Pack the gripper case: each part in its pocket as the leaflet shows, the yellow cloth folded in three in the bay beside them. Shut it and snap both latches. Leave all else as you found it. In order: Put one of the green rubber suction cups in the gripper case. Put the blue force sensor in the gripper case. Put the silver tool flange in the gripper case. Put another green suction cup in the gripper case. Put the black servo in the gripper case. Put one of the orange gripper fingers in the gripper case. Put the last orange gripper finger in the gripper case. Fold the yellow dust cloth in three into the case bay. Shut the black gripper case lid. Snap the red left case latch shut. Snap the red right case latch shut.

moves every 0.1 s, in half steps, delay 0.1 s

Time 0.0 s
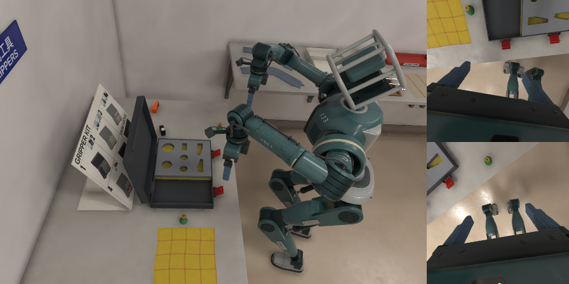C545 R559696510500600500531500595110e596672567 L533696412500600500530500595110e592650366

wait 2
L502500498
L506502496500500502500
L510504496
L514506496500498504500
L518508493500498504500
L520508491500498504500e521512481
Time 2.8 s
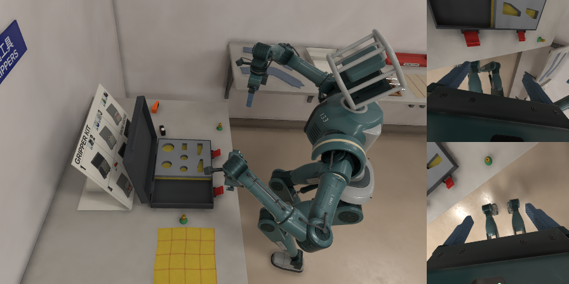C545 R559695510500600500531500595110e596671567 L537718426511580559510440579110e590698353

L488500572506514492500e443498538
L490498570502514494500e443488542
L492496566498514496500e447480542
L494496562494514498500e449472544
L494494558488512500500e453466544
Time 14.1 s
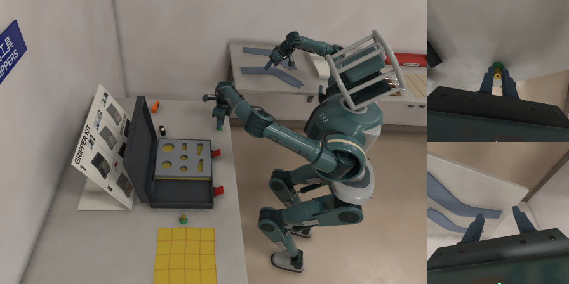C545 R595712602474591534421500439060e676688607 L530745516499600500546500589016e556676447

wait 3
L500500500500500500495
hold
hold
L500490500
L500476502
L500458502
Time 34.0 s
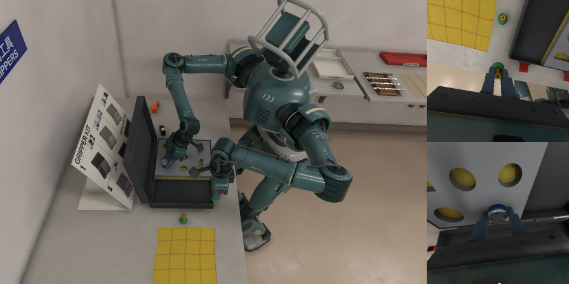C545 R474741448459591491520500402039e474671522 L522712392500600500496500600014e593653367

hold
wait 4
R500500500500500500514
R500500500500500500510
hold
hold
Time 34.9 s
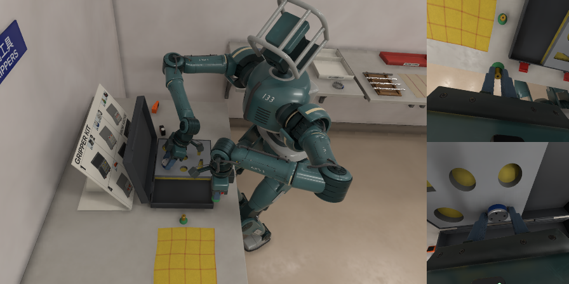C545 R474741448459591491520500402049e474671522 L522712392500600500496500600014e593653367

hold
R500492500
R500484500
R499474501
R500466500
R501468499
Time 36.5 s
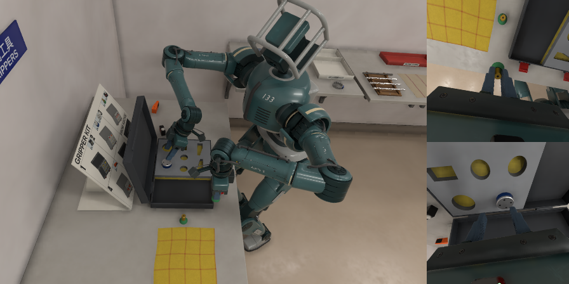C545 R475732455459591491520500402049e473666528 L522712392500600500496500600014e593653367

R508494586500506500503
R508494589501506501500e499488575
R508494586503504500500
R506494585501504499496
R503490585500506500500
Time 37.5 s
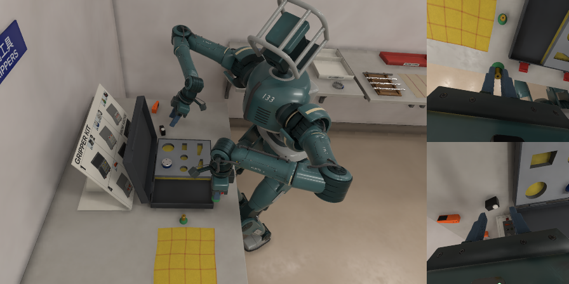C545 R474728498458591495512500401048e478664573 L522712392500600500496500600014e593653367

R453498574500502500503
R453496574
R453496574503502500495
R450496574
R449498567500502500500
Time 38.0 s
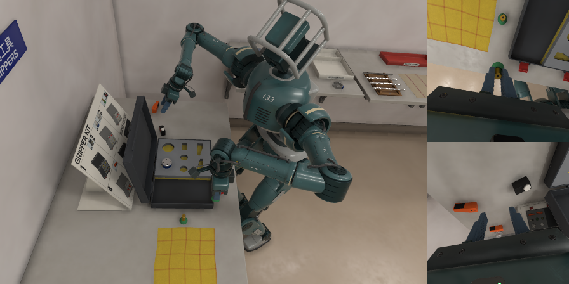C545 R462727519458591496510500401047e492670596 L522712392500600500496500600014e593653367

R441498552
R433500537500502500500
R424500517e490490488
R418500503
R414498496
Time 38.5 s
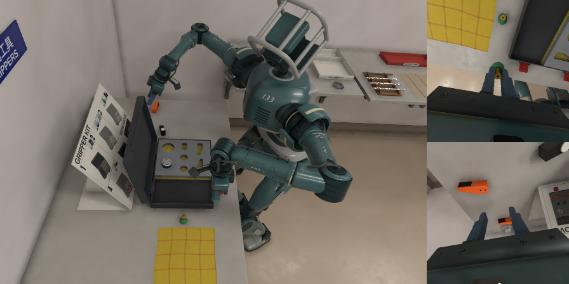C545 R445727532459591496509500400045e498672602 L522712392500600500496500600014e593654367

R415500495
R415500495
R416502493
R415502492
R413500491
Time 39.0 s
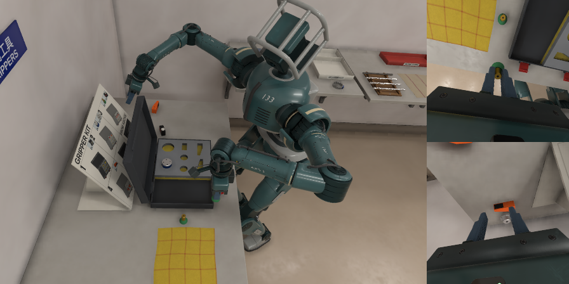C545 R418727530459591496509500400045e489669592 L522712392500600500496500600014e593654367

R416504490
R417510489e464496439
R420518483
R424526482
R434530483
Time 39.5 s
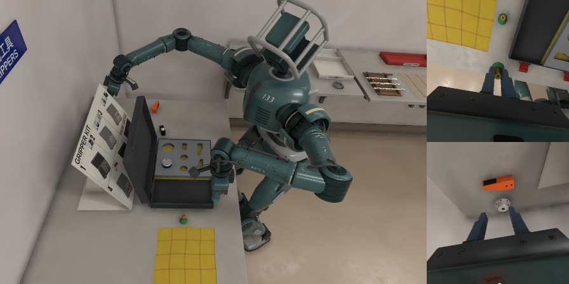C545 R397729528459591496509500400045e478669576 L522712392500600500496500600014e593653367

R447528484
R461522486
R474516490
R487508493
R497502497
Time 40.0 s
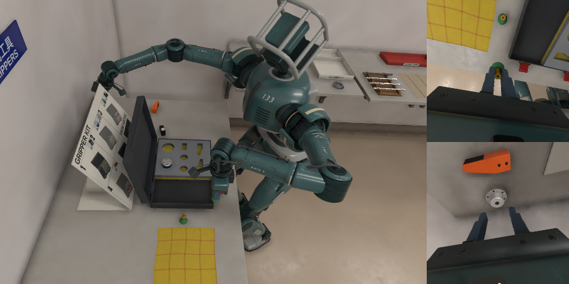C545 R384736524458591496509500400045e473674560 L522712392500600500496500600014e593654367

hold
hold
R500504500
R501510501500500500503
R503516500
R501520499500500500495
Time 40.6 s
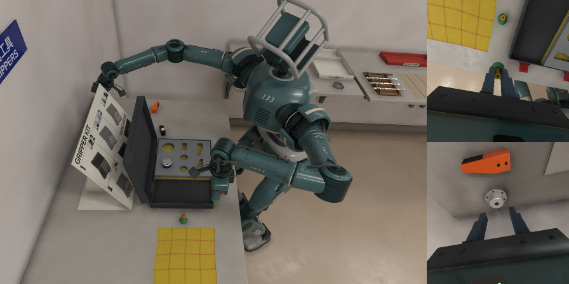C545 R384737524458591496509500400049e473675559 L522712392500600500496500600014e593654367

R501524499
R500526500
R500524500500500503500
R500518500
R501514501
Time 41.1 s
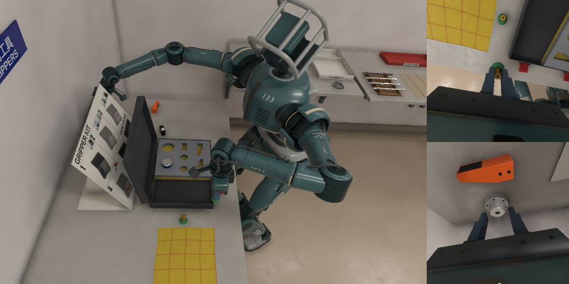C545 R384743524458590496509500400044e472678559 L522712392500600500496500600014e593654367

R500510500500500500503
hold
R500500500500500500496
R500500500500500500493
R500500500500500500493
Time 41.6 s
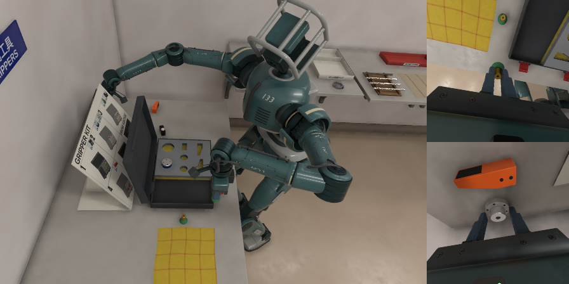C545 R384745524457590496509500400047e472679559 L522712392500600500496500600014e593654367

R500500500500500500493
R500500500500500500493
R500500500500500500493
hold
hold
R500500500500500500493
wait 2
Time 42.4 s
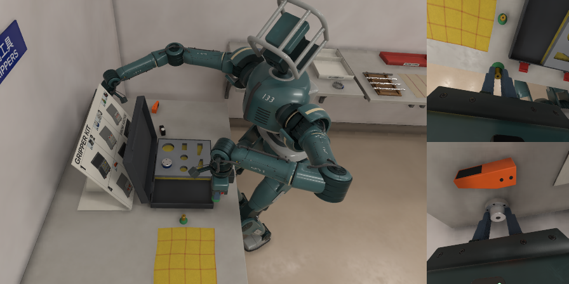C545 R384745524457590496509500400030e472679559 L522712392500600500496500600014e593654367

R501490501
R503476503
R504458501499500499500
R508448500
R520444502
R534448504
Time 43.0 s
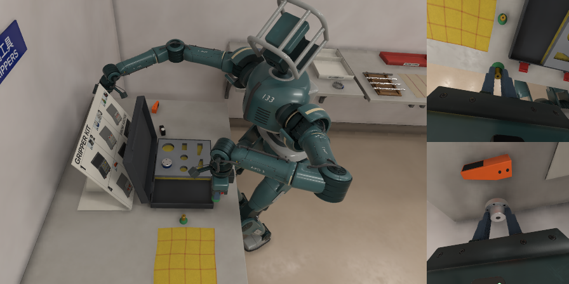C545 R385737524458591496509500400030e473675562 L522712392500600500496500600014e593654367

R550464508
R565480509500500497500
R577490508e529482563
R582494508
R584496510
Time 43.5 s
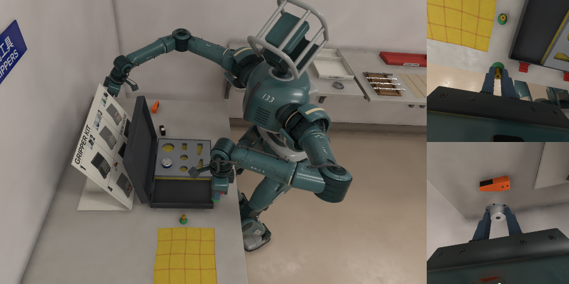C545 R400729526458591496509500400030e479669577 L522712392500600500496500600014e593653367

R584498512
R584498512
R583498511
R584498510
R584498510
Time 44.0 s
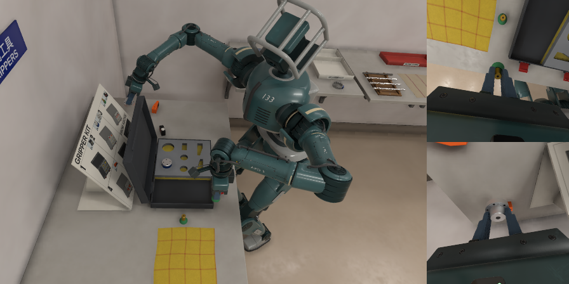C545 R423728529458591496509500400030e489669592 L522712392500600500496500600014e593653367

R585498511
R585498508
R579500500
R573500489
R564502472e494492495
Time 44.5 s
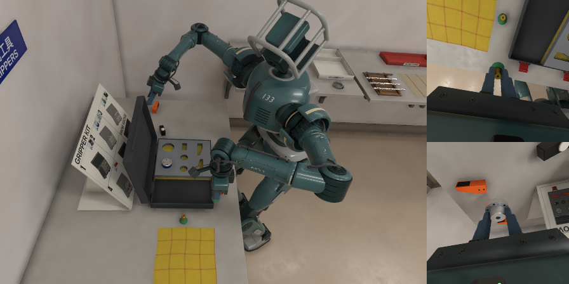C545 R446727530458591496509499400030e498673602 L522712392500600500496500600014e593653367

R556504454
R551504439
R550502429e447476443
R550502429
R550504429
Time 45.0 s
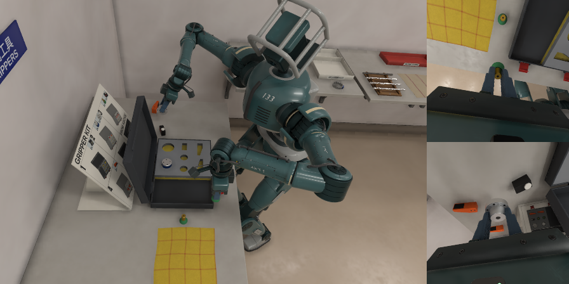C545 R462728517459591496509500400030e490669594 L522713392500600500496500600014e593653367

R551506430e450478418
R548506430
R541506429
R535510426
R525510423e474492402
